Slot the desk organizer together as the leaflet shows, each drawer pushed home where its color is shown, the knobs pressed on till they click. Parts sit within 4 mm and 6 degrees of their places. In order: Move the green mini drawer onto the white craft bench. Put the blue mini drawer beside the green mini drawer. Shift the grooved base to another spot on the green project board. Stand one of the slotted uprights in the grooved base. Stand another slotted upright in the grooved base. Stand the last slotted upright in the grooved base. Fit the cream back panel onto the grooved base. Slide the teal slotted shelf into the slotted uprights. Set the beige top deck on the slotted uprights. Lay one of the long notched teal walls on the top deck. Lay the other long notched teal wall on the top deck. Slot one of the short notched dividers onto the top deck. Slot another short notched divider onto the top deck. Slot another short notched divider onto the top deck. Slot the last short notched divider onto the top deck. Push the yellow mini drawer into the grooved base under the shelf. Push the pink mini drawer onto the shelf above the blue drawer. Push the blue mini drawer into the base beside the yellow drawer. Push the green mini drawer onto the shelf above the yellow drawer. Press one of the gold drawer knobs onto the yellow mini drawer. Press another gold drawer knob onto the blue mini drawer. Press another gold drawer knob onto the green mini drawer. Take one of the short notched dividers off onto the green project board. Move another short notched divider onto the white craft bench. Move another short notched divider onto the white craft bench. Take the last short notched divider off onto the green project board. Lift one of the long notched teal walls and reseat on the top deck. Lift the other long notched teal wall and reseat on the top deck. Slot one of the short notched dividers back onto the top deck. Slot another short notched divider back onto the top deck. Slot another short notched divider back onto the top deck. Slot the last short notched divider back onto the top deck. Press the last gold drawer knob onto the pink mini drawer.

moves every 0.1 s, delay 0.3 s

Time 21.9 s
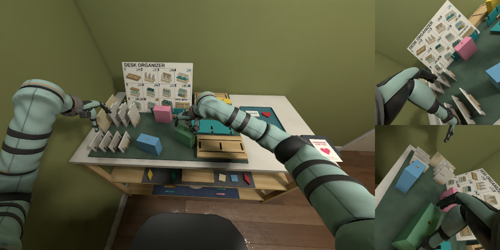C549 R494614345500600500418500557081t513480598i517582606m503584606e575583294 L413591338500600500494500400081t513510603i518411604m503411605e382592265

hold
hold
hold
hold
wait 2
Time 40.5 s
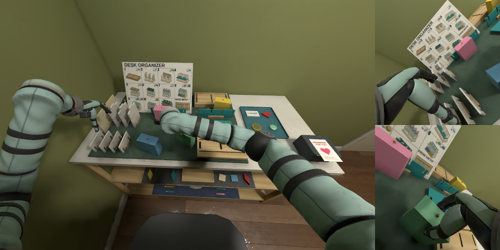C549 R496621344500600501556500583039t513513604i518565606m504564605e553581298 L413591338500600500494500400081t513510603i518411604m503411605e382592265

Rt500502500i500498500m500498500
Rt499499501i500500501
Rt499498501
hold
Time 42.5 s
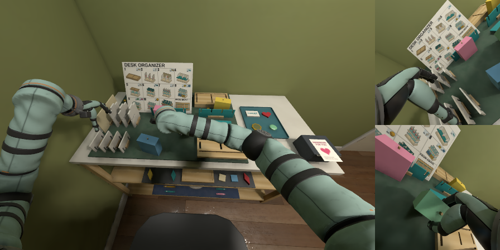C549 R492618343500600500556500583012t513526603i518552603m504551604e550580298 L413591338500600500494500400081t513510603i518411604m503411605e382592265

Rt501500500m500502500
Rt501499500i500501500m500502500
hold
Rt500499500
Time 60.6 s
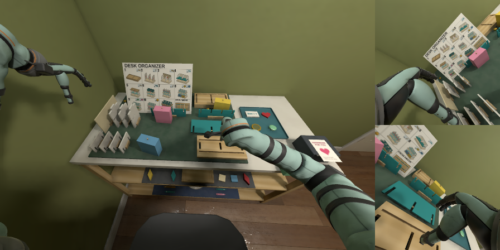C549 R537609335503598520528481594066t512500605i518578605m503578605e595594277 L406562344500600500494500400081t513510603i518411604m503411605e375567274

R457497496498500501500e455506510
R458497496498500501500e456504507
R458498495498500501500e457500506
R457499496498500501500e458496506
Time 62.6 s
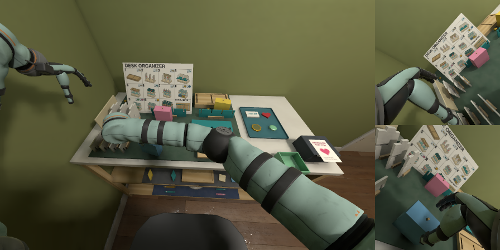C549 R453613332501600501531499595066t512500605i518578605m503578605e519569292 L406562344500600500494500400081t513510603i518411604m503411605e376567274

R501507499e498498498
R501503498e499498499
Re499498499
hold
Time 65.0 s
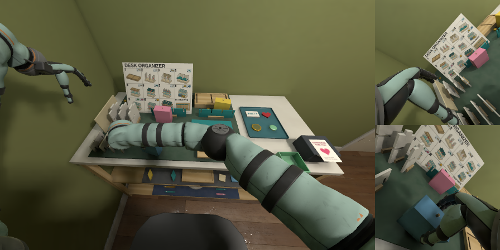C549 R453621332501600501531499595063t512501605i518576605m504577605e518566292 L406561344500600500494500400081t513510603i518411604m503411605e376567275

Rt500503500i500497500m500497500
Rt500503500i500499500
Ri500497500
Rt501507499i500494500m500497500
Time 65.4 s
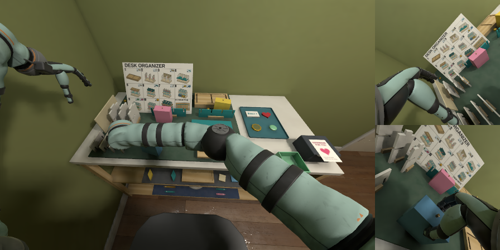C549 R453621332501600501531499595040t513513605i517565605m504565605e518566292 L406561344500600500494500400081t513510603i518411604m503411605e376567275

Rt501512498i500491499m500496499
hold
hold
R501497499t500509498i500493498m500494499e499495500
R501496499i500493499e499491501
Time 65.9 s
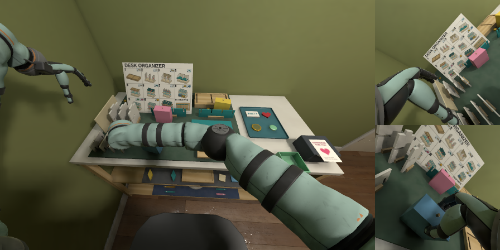C549 R453621332501600501531499595032t513517604i518560605m504562605e518566292 L406561344500600500494500400081t513510603i518411604m503411605e376567275

R502495499t500507499i500494499m500495500e499492501
R501494499t500506499i500496500m500496500e499492501
R501493498t501508498i500496499m500497500e499492501
R502493498t501509498i500495499m500497500e499492500
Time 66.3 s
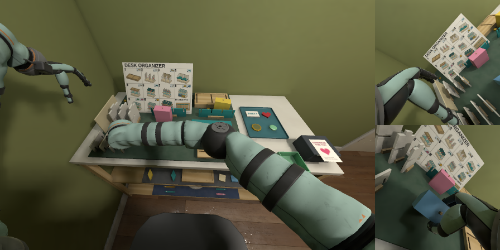C549 R453621332500600501531499595017t513525603i518553604m504556604e518564293 L406561344500600500494500400081t513510603i518411604m503411605e376567275

R502492499m500497500e499491500
R501492499t501509498e498491500
R501492499t501508498i500496500m500497500e498492500
R501490500t501509498e498490500
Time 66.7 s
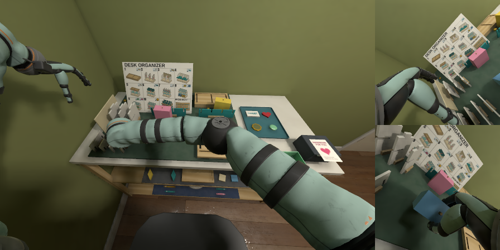C549 R453619332500600501531499595014t512525603i518551604m504553604e518561293 L406561343500600500494500400081t513510603i518411604m503411605e376567274

R501489499m500497499e499489500
R501488498t501510497e499490500
R501489498e498490500
R501491498
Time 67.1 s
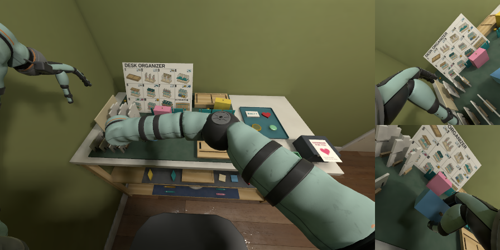C549 R453616333501600501531499595011t513527603i518548604m504551604e518557294 L406561344500600500494500400081t513510603i518411604m503411605e376567275

R501493499
R501495499
hold
hold
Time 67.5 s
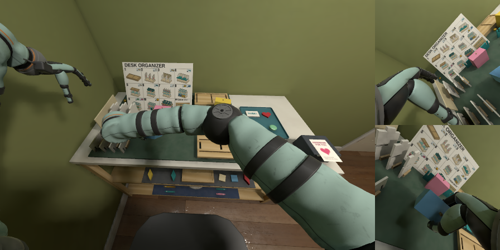C549 R453612332501600501531499595011t513526604i518548604m504551604e518552295 L406561343500600500494500400081t513510603i518411604m503411605e376567275

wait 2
R506498499
R512498499501500500500
R518498498502499500500
R525498498503499500500
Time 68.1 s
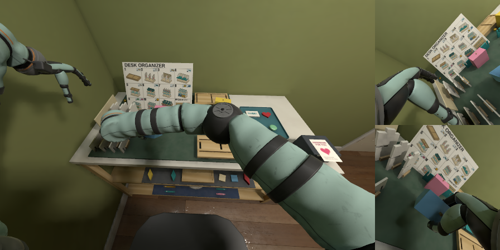C549 R453611332501600501531499595011t513526604i518548604m504551604e518551295 L406561343500600500494500400081t513510603i518411604m503411605e376567275

R534498499503500500500i499498499m500496498
R540498498503500500500
R543498498504500499500
R545498498504500499500
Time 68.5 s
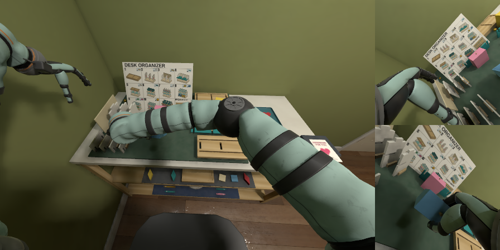C549 R460611332500600504530496595011t513526604i518548604m504551604e526550299 L407561343500600500494500400081t513510603i518411604m503411605e376567275

R546498497503499499500
R546499497503499499500
R546500498504500499500
R546499498504500499500
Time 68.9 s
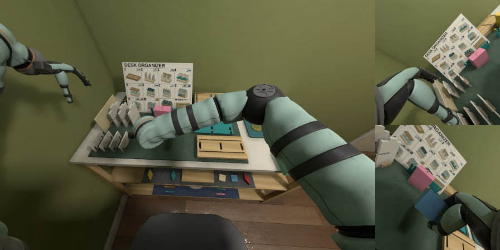C549 R476611332500600509530491595010t513526604i517548604m504551603e542546304 L406561343500600500494500400081t513510603i518411604m503411605e376567274

R545498499504500499500
R545499499504500498500
R545499498504500499500
R546499498504500499500
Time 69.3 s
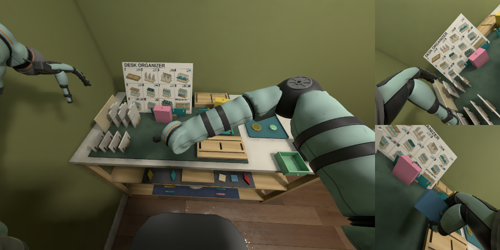C549 R498611331500599516528485595010t513526604i517548604m504550603e560543305 L406561343500600500494500400081t513510603i518411604m503411605e376567274

R545499497504499499500
R545500496504499499500
R544502494506500499500
R542505491507500499500e539511480
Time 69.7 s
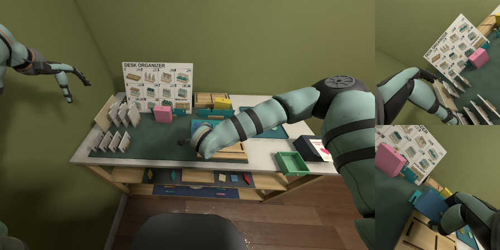C549 R518611330502598522527478594010t513527604i517548604m504550603e578541301 L406561343500600500494500400081t513510603i518411604m503411605e376567274

R541507487507499499500e544523474
R541509485508498499500e547532466
R541512483510499499500e545534460
R541512483511499499500e538524459
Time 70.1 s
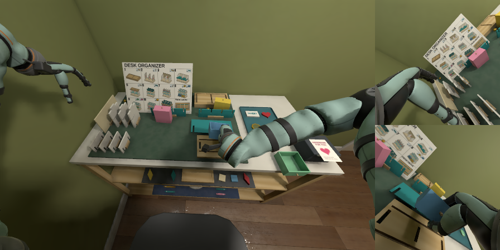C549 R536613328502595530526470592010t513527604i517548604m504550603e596544293 L406561344500600500494500400081t513510603i518411604m503411605e376568274

R540514483510498499500e532515460
R539515483510498499500e527509461
R539513483510499499500
R540513483510499499500
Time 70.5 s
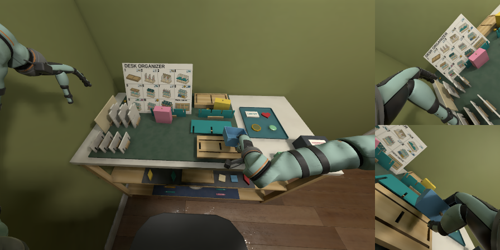C549 R552617322503591541524460588009t513527604i517548604m504549603e614556276 L406561344500600500494500400081t513510603i518411604m503411605e375568275

R540513483510498499500e516500465
R539513483510498499500e514502465
R535514484509498499500e510505469
R529515485508498500500e507508475
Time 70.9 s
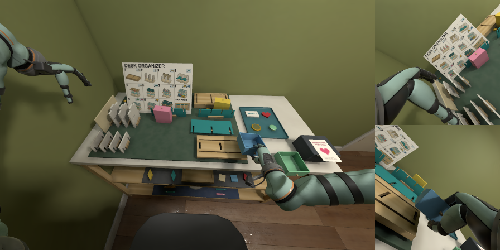C549 R571624314504583555520445581009t513527603i517548604m504549603e625557260 L406561344500600500494500400081t513510603i518411604m503411605e375567275

R522516487506499500500t500509497i500499500e504512482
R515516490505500499500e502514487
R509516492e500516490
R504517494501500500500e499516492
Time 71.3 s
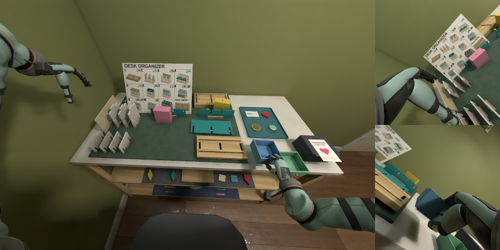C549 R586630308503575566517434574009t513527603i517548604m504549603e629559246 L406561344500600500494500400081t513510603i518411604m503411605e375568275

R501515495e498515495
R500511496e498512497
R500508497e499509497
R500504499e499507497
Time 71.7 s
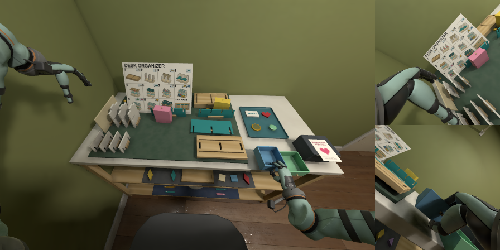C549 R591638304503572570516431571009t512527603i517548604m504549603e629566241 L406561344500600500494500400081t513510603i518411604m503411605e375568275

R499501499
hold
R500498499
hold
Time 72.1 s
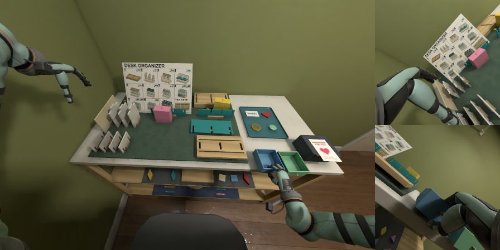C549 R591642303503572570517431571009t512527603i517548604m504549603e629570239 L406561344500600500494500400081t513510603i518411604m503411605e375567275

hold
hold
hold
R499499500
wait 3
R500499498
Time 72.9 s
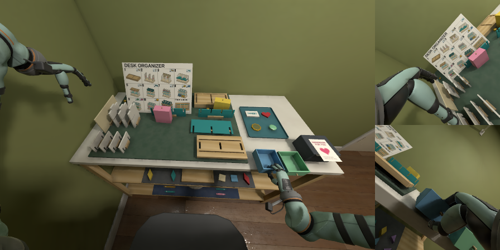C549 R591643303503572569517431571009t512527603i517548604m504549603e629570239 L406561344500600500494500400081t513510603i518411604m503411605e375567275

R500500496500500498500
R499501496500500497500e499505495
R499501498e499506494
R500502499e499505497
R500502499
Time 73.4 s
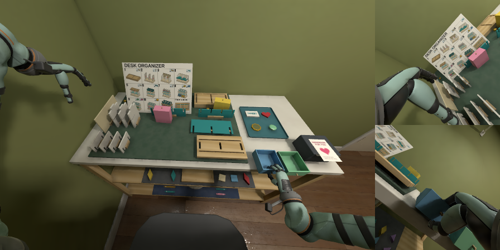C549 R591643303504572569515431571009t512527603i517548604m504549603e629571239 L406561344500600500494500400081t513510603i518411604m503411605e375567275

R500502500
R500502499
R500501499e499505495
R500502499e499505494
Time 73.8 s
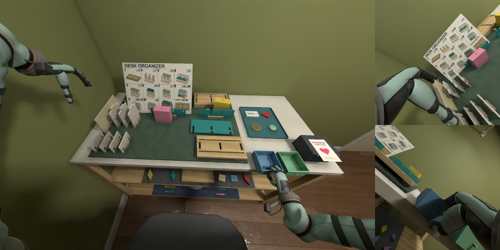C549 R591645303505572569515431571009t512527603i517548604m504549603e629573238 L406561344500600500494500400081t513510603i518411604m503411605e375568275

R500498499e500500502
hold
hold
hold
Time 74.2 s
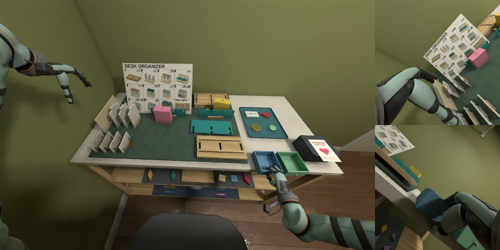C549 R591646303505572569515431571009t512528603i517549604m504550603e628575236 L406561344500600500494500400081t513510603i518411604m503411605e376568275

hold
hold
Rt501506498
R500499499t500502500i500499500m500499500
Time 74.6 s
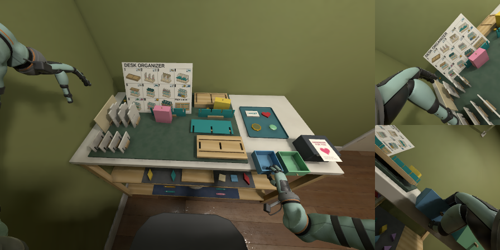C549 R591645303505572569515431571009t512527603i517549604m504549603e628573237 L406561344500600500494500400081t513510603i518411604m503411605e375567275

Rt500499500i500501500m500501500
Ri500502500m500502500
Rt500499500i500503500m500503500
Rt500498500i500503500m500503500
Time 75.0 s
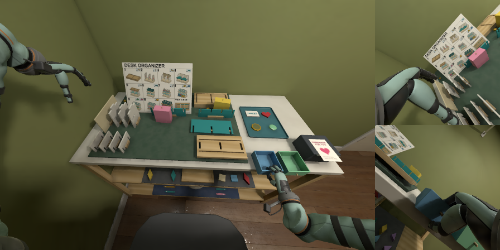C549 R591645303505572569515431571010t512526604i517549604m504549603e628573237 L406561344500600500494500400081t513510603i518411604m503411605e375567275

Rt500495500i500506501m500506501
Rt501488501i500512501m500512502
Rt501484501i500517501m500516502
Rt501481501i500520501m500518502
Rt500481500i500519500m500520501
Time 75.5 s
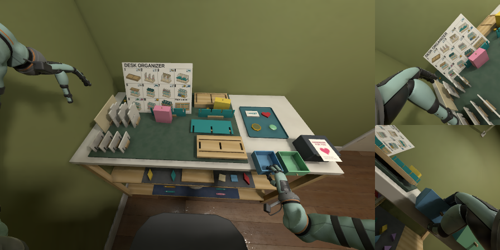C549 R591645303505572569515431571020t512522604i517555605m504555603e628573237 L406561344500600500494500400081t513510603i518411604m503411605e375567275

Rt500481499i500518499m500520500
Rt500486498i500513498m500515499
hold
Rm500503500
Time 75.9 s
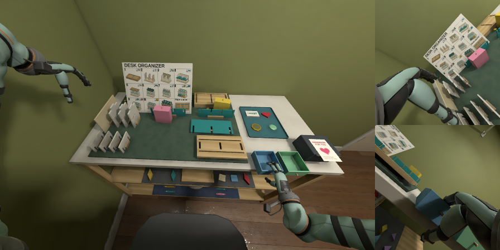C549 R591645303505572569515431571066t512500605i517579606m503578606e628573237 L406561344500600500494500400081t513510603i518411604m503411605e375567275

hold
hold
hold
hold
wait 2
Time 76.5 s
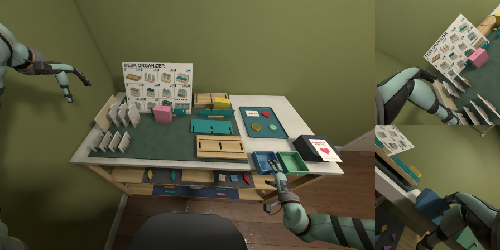C549 R591645303505572569515431571081t512489603i517589604m503589605e628573237 L406561344500600500494500400081t513510603i518411604m503411605e375567275

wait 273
R500497498
R500495497
R500492496
R500488494
R500483493
R500478493t500501501i500499501m500499500
R498473495t501500500i501500500m500500499
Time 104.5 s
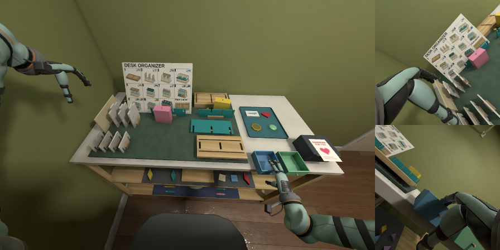C549 R591643302505572569515431571081t512489603i517589604m503589605e629572236 L406561344500600500494500400081t513510603i518411604m503411605e375567275

R495470499499499501500t500501501i500499501m500499500
R490470507497499503500
R486473515495498504500t500502501i500498501
R482477522493498504500t500502501m500498500
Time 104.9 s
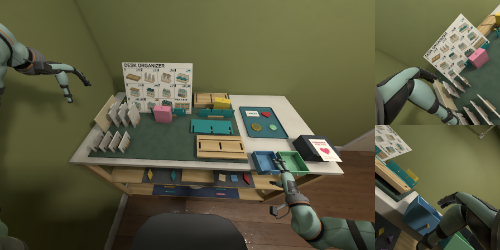C549 R590634299505572569515431571081t512489603i518588604m503589605e631564234 L406561344500600500494500400081t513510603i518411604m503411605e375567275

R478480527492497505500i500497501m500497500e498489517
R476482529491496507500t500502500m500499500e497490520
R476482530491496507500t500507502i500495501m500498500e496492520
R476481530491497506500t500503500i500497500m500496500
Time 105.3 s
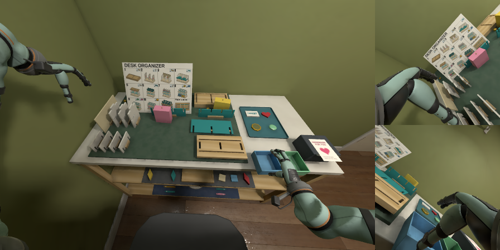C549 R586624304500576565516436575081t513491604i518587605m503588605e632556236 L406561344500600500494500400081t513510603i518411604m503411605e375567275

R476481530491497506500t500505501i500501500m500498500
R474482530491497507500t500500499i500501499m500498500
R474482529491497507500t500499500
R475482528490496506500t500503500i500495500m500498500
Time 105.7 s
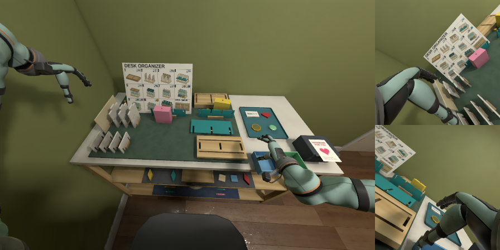C549 R574617319489585552518451585075t513496605i518582606m503585605e630553245 L406561344500600500494500400081t513510603i518411604m503411605e376568275

R476483528490496506500t500501499i500501499m500495500
R476482529491497507500t500502499i500498498m500495500e486490530
R475481530491497507500t500502499i500498498m500495500
R474481531491497506500t500504500i500496498m500496500
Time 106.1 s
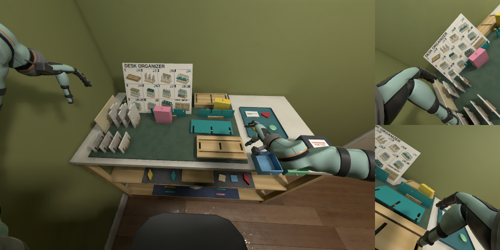C549 R562610332477590538518466592072t513497605i517579607m503583605e626552256 L406561344500600500494500400081t513510603i518411604m503411605e376568275

R474482530491497506500i500505499m500498500
R477484526491497506500t500509501i500501501m500496500
R482486521493498505500t500504500i500497500m500497500
R487490515496498504500i500495500m500499500
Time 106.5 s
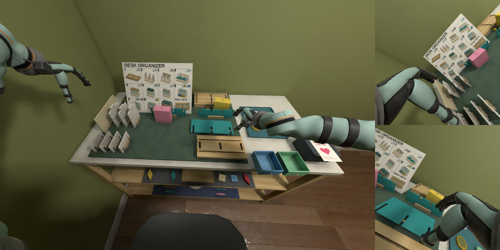C549 R551602346467591524516481597063t513501604i517575606m504577605e620547270 L406561344500600500494500400081t513510603i518411604m503411605e375567275

R492493509498499502500t500498499i500502499m500499500
R497496503499500501500t500499500i500499500
Rt500503500m500498500
Rt499500500i500498500m500499500
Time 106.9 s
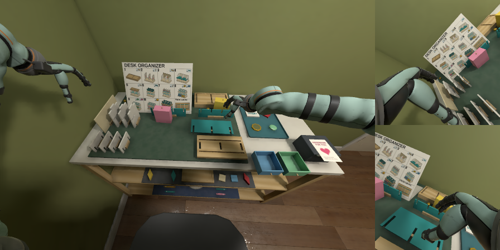C549 R543597356459590512513493599055t513506605i517574606m504574605e613544279 L406561343500600500494500400081t513510603i518411604m503411605e376567274

Rt500502500
Rt500499500i500499500m500501500
hold
hold
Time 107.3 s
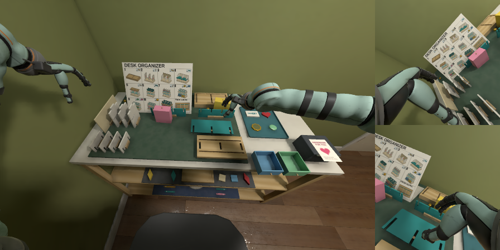C549 R542596357458590511513494599054t513507605i517574606m504573605e612544280 L406561343500600500494500400081t513510603i518411604m503411605e375567274

R501499499
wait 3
B502497500
B508489500
B516478500
B524467500
B530459500
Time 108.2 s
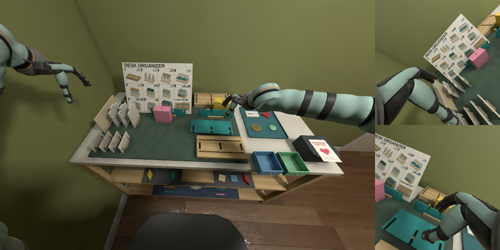C549 R542596357458590511513494599055t513506605i517573606m504573605e612544280 L406561344500600500494500400081t513510603i518411604m503411605e376567275

B533454500
B534452500
B533454500
B530459500
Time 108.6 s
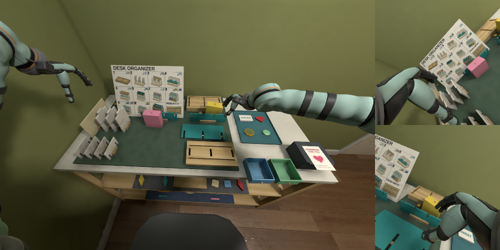C549 R543597357458590511513494599055t513506605i517573606m504573605e610544278 L407561344500600500494500400081t513510603i518411604m503411605e374567274

B524467500
B517477500
B509488500
hold
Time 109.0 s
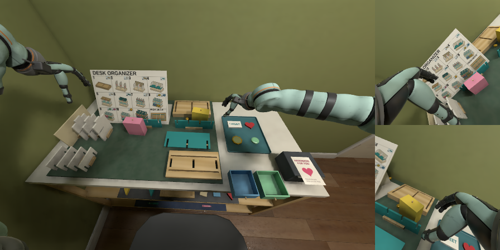C549 R541597356458590511513494599055t513506605i517573606m504573605e609544278 L406561343499600500494500400081t513510603i518411604m503411605e372567272

hold
hold
hold
hold
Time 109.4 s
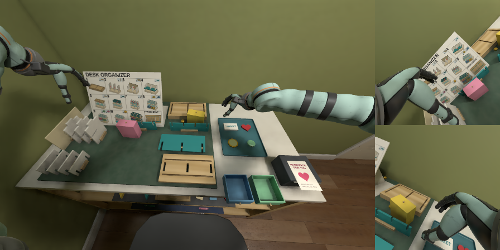C549 R541597356458590511513494599055t513506605i517573606m504573605e610544279 L405561343499600500494500400081t513510603i518411604m503411605e374567273

hold
hold
hold
hold
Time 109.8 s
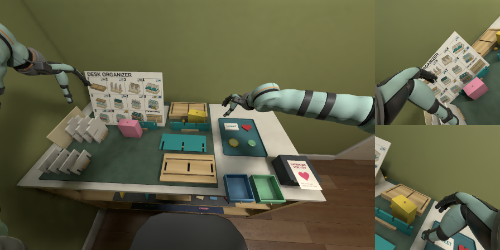C549 R542597357458590511513494599055t513506605i517573606m504573605e612544280 L406561344500600500494500400081t513510603i518411604m503411605e375567274

hold
L501498499
R501498499
Re500503501 Le500501503
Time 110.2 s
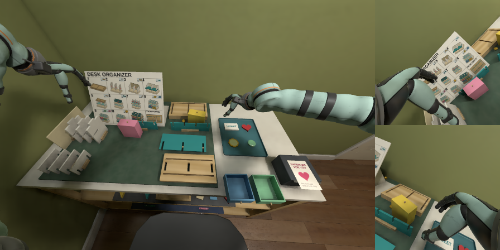C549 R542596357458590511513494599055t513506605i517573606m504573605e612544280 L406561343500600500494500400081t513510603i518411604m503411605e375567275

Re501505502 Le499501504
R500498499e501506502 L500497499e498501504
Re501505502 L500496499e498500505
Re502506502 Le498501505
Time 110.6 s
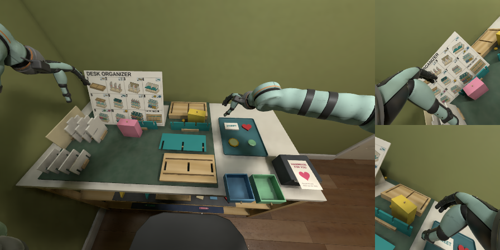C549 R542595356458590511513494599055t513506605i517573606m504573605e612543279 L406560343500600500494500400081t513510603i518411604m503411605e375566274

Re502508502 Le497502505
Re502509502 Le498501505
R500497499e502510502 Le498502505
R500496498e502510502 Le498502505
